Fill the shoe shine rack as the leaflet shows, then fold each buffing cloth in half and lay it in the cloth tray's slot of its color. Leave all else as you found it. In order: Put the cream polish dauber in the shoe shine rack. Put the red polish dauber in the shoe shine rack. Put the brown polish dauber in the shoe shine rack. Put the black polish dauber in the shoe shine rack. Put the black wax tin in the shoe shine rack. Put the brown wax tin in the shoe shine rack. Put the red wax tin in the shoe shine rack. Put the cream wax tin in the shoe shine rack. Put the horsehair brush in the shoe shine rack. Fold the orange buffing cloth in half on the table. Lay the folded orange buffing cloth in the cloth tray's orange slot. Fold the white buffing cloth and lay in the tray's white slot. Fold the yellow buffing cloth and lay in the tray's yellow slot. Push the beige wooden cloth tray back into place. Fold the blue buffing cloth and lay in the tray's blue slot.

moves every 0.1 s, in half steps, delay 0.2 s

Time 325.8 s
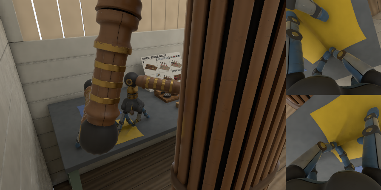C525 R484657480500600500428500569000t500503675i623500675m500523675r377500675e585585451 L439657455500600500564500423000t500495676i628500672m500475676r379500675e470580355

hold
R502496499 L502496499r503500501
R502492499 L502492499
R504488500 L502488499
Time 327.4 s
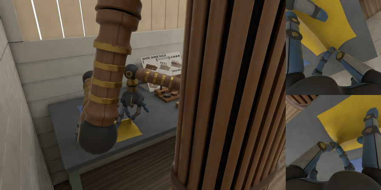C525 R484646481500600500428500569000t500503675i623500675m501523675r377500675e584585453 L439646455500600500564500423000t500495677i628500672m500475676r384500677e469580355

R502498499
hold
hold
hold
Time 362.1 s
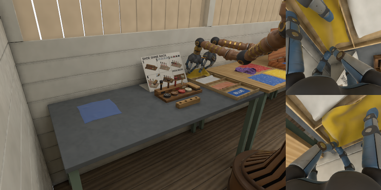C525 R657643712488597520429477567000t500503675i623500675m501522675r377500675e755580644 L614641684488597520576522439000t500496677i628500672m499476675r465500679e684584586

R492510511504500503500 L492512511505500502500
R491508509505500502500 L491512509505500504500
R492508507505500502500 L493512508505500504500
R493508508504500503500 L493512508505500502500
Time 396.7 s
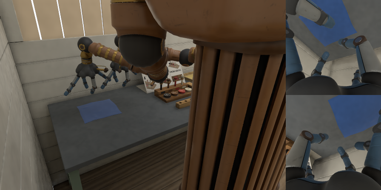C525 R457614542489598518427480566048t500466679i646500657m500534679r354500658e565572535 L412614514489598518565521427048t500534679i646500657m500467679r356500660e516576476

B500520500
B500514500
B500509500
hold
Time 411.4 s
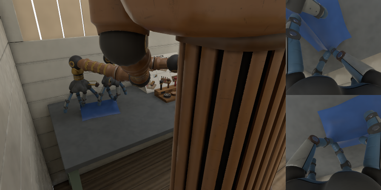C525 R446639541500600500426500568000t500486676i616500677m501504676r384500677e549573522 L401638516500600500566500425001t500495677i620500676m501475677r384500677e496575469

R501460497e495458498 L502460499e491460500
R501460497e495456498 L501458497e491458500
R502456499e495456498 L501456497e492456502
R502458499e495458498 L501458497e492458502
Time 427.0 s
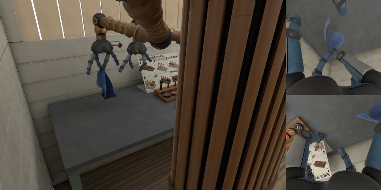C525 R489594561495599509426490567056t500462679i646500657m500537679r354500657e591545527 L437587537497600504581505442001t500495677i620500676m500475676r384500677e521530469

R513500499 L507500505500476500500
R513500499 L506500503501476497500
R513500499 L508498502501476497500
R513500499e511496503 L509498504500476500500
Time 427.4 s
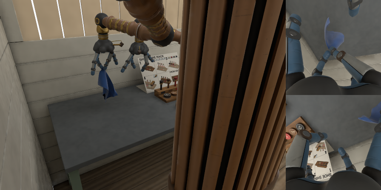C525 R491595562495599509426490567056t500462679i646500657m500537679r354500657e593546527 L439587538496600503590504457001t500495677i620500676m501475676r384500677e522528470

R513498499 L511498503500474500500
R516498500 L509498504499474498500
R516500500 L509500504501476497500
R514500501 L509500504502476499500
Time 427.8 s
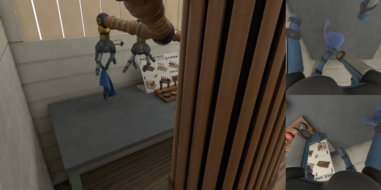C525 R495595562495599509426490567056t500462679i646500657m500537679r354500658e597546527 L441587540497600502597503478001t500495677i620500676m501475676r384500677e523526471

R514498501 L509498504500476500500
R514498501 L507498505500476500500e496482509
R514500501 L506500503500474500500
R513502499 L509500504499474498500
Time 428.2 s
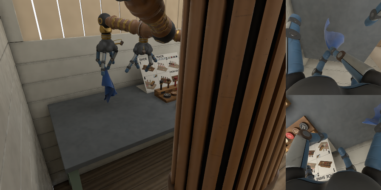C525 R498595563495599509426490567056t500462679i646500657m500537679r354500658e599547526 L443587541497600501600503494001t500495677i620500676m501475676r384500677e524523471

R513500499 L509498504501476497500
R514500501 L508498502502476499500
R516500500 L508498502500476500500
R515498498 L509498504500476500500
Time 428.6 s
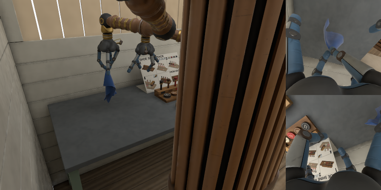C525 R502596564495599509426490567056t500462679i646500657m500537679r354500658e602548525 L445588543498600501599501516001t500495677i620500676m501475676r384500677e524521472

R515498498 L507498505500474500500
R513500499 L509500504499474498500
R513500499 L509498504501476497500
R511500499 L506498503502480499500
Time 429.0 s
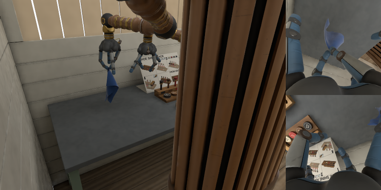C525 R505596565495599509426490567056t500462679i646500657m500537679r354500658e605549524 L448588545499600500593501536001t500495677i620500676m501475676r384500677e525519473

R509498500 L505498502500484500500
R506498499 L504498500500490500500
R503498498 L502498499500494500500
L501498497500496500500
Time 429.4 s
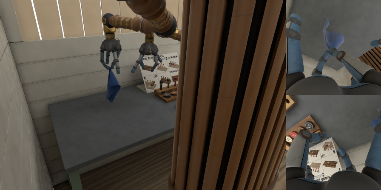C525 R507596565495599509426490567056t500462679i646500657m500537679r354500658e607549524 L449588546499600500588501547001t500495677i620500676m501475676r384500677e525518473

R501496497
hold
hold
hold
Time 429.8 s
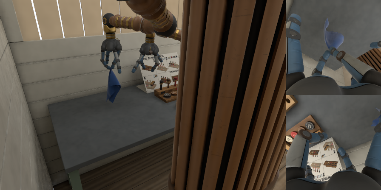C525 R508596565495600509426490567056t500462679i646500657m500537679r354500658e607549524 L449588546499600500587501549001t500495677i620500676m502475676r384500677e525518473

hold
R498498497
L497498495
R498498497
hold
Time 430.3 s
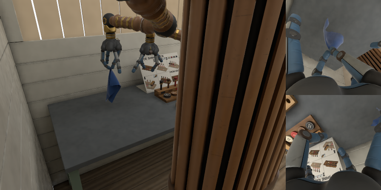C525 R508596565495600508426490567056t500462679i646500657m500537679r354500658e607549524 L449588546499600500587501548001t500495677i620500676m502475676r384500677e525518473

hold
hold
hold
hold
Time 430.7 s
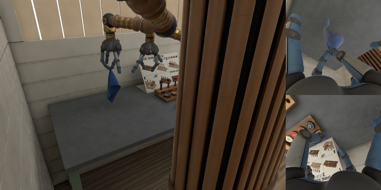C525 R508596565495600509426490567056t500462679i646500657m500537679r354500658e607549524 L449588546499600500587501549001t500495677i620500676m502475676r384500677e525518473

hold
hold
hold
hold
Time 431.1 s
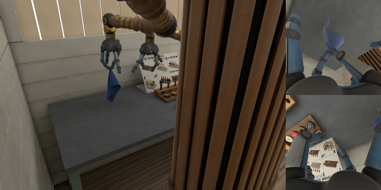C525 R508596565495600508426490567056t500462679i646500657m500537679r354500658e607549524 L449588546499600500587501548001t500495677i620500676m502475676r384500677e525518473

R498494497e500490504 L500494496e492488507
R498484497e500478504 L500484496e492476507
R501468497e498466501 L501468497e490466503
R501454497e497456502 L501454497e490458503
R500444496e496452505 L500444496e491452505
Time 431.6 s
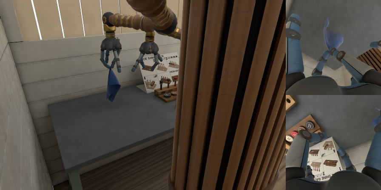C525 R507593565495599509426490567056t500462679i646500657m500537679r354500658e607545524 L449584546499600499587501549001t500495677i620500676m502475676r384500677e525514473

R500448496e496456505 L498448497e490454506
R498456497e497460502 L498456497e489460504
R499460498e497460502 L498460497e489462504
R499460498e497458502 L498460497e490460503
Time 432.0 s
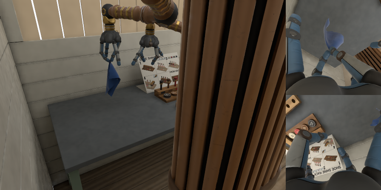C525 R508582565495599509426490567056t500462679i646500657m500537679r354500658e607535524 L449573546499600500587501548001t500495677i620500676m502475676r384500677e525504473

R498460497e497458502 L501460497e490458503
R500460496e497458502 L500460496e490460503
R500466496e497462499 L500468496e489464501
Re497474499 L500482496e488476502
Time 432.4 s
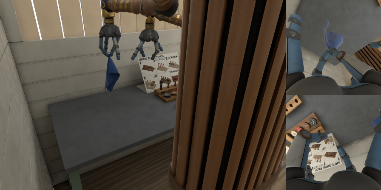C525 R508573565495600508426490567056t500462679i646500657m500537679r354500658e607526524 L449565546499600500587501548001t500495677i620500676m502475676r384500677e525495473

hold
R501498497
hold
hold
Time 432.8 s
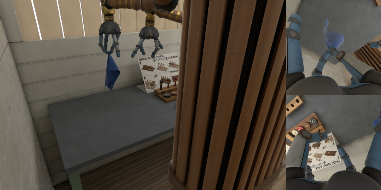C525 R508571565495600508426490567056t500462679i646500657m500537679r354500658e607523524 L449563546499600499587501549001t500495677i620500676m502475676r384500677e525493473

hold
hold
hold
R498498497
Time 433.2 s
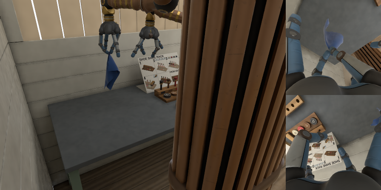C525 R508571565495599509426490567056t500462679i646500657m500537679r354500658e607523524 L449563546499600500587501548001t500495677i620500676m502475676r384500677e525493473

hold
R498500497 L498498497
R498502492499502503500 L495498496500502500500
R496506489497504506500 L494498494500506500500
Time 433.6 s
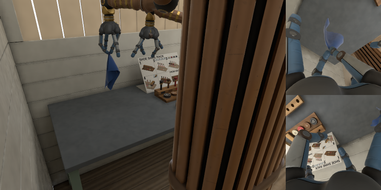C525 R507571565495600509426490567056t500462679i646500657m500537679r354500658e607523524 L449563546499600500587501548001t500495677i620500676m502475676r384500677e525493473

R493512488495504512500 L492498490500510500500
R488516484493506516500 L490498487501514502500
R487520480491506517500 L490498487501516502500
R486522478490506519500 L489498488500518500500
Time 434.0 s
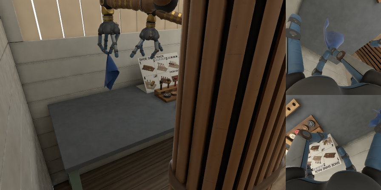C525 R506574563487599505430488570056t500462679i646500657m500537679r354500658e608528520 L447563545499600500591501542001t500495677i620500676m501475676r384500677e525494473

R486524476490508519500 L486498487500518500500
R486526476490508519500 L488498486501518502500
R485524477490508519500 L488496486501518502500
R485524477490508519500 L488496486500518500500
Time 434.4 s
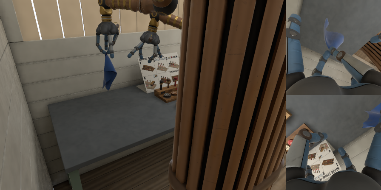C525 R502581558472596497437483576056t500462679i646500657m500537679r354500658e611536512 L445563542498600500596502527001t500495677i620500676m501475676r384500677e524496472

R486526478490508519500 L485498485500518500500
R484526479490508519500 L486500487501518502500
R482524480490508519500e503528464 L489498488501518502500
R481524478490508519500e500526463 L489496488500520500500
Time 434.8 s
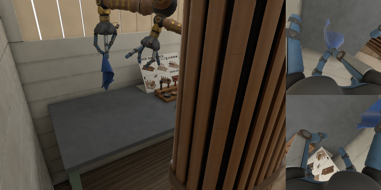C525 R498586554459591492443481580056t500462679i646500657m500537679r354500658e611544502 L442563540497600501599503515001t500495677i620500676m501475676r384500677e524498472

R481524478490508519500e496528461 L486498487500518500500
R479522479490508519500 L485500485500518500500e490502503
R479522482490508519500 L487500484501518502500e492502502
R478524480490508519500 L488498486501518502500
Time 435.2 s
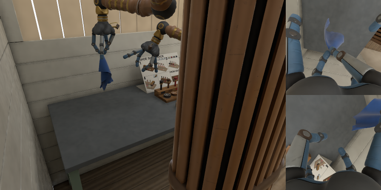C525 R493591550446583488451480585056t500462679i646500657m500537679r354500658e611551493 L439563538497600501600503500001t500495677i620500676m501475676r384500677e523499472

R479524482490508519500 L488498486501518502500
R479524482490508519500 L485498485500518500500
R477524483490508519500 L486498487500518500500
R476522486490508519500 L487498489501518502500
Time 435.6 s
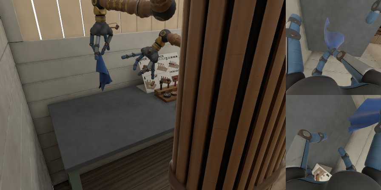C525 R488596546433573485459481589056t500462679i646500657m500537679r354500658e609557483 L436562536496600502599504486001t500495677i620500676m501475676r384500677e522501471

R476522486490508519500 L489498488501518502500
R474522482492508518500 L488498486500518500500
R476522481492508518500 L488498486500518500500
R474520482490508519500 L489498488501518502500
